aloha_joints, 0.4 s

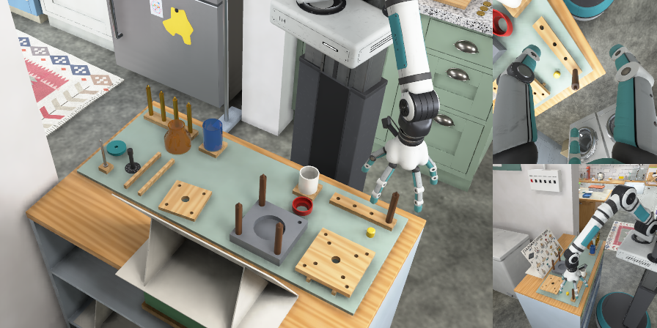R joints -63 42 94 0 43 -41, 320 513 179, 0 0 -100, -24 97 0, 158, tips 0 -89 147, 86 -28 146, 53 72 146, -53 72 146, -85 -28 147. Torso joints 878. Base. Camera 1360 1018 1333, -50 -50 -71, -72 69 2
[-1.099, 0.739, 1.648, 0.003, 0.754, -0.717, 1.00, 0.000, -0.089, 0.147, 0.086, -0.028, 0.146, 0.053, 0.072, 0.146, -0.053, 0.072, 0.146, -0.085, -0.028, 0.147, 0.878, 0.000, 0.000, 0.000]

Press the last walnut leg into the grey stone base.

[-1.100, 0.751, 1.644, 0.003, 0.745, -0.716, 0.94, 0.000, -0.080, 0.147, 0.078, -0.025, 0.146, 0.048, 0.066, 0.146, -0.048, 0.067, 0.146, -0.078, -0.026, 0.146, 0.878, 0.000, 0.000, 0.000]
